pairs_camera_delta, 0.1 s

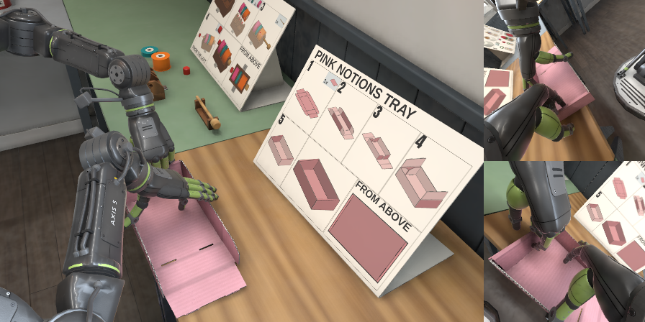R -153 105 866, -7 80 60, 79 -32 52, 96, tips 17 -38 106, 19 87 124, 4 155 100, -18 145 97, -31 125 83. L -201 31 944, -6 70 72, -46 -66 60, 21, tips 15 -23 125, 15 -75 125, 6 -43 75, -10 -40 66, -21 -39 60. Base. Camera 1446, 0 -77 -64

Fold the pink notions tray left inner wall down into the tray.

R: position x=+0 y=+6 z=+3 rotation rx=+0.4 ry=+0.4 rz=-0.5 thumb thumb_x=-1 thumb_y=+0 thumb_z=+0 index index_x=+0 index_y=+0 index_z=+0 middle middle_x=+0 middle_y=-2 middle_z=+1 ring ring_x=+0 ring_y=+0 ring_z=+0 little little_x=+0 little_y=-1 little_z=+0 | L: position x=+3 y=+6 z=-1 rotation rx=+2.5 ry=-0.8 rz=+1.0 grip=-4 thumb thumb_x=+0 thumb_y=-5 thumb_z=+0 index index_x=+0 index_y=-1 index_z=+0 middle middle_x=+0 middle_y=+0 middle_z=+0 ring ring_x=+0 ring_y=+0 ring_z=-1 little little_x=+0 little_y=+0 little_z=+0 | base forward=+0 left=+0 turn_left=+0.0
